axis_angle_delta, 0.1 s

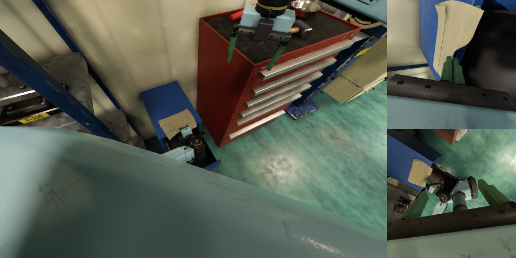R 499 -18 1044, 0 0 -100, 0 -100 0, 110. L 415 203 638, 59 61 -52, -36 -38 -85, 2. Camera 84 21 1289, 48 16 -86, 32 -95 0

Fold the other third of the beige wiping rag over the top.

right position: 0.0 0.0 0.0
left position: 0.2 0.2 0.4; rotation: -0.73 0.68 0.03 8.0; gripper: 0.0
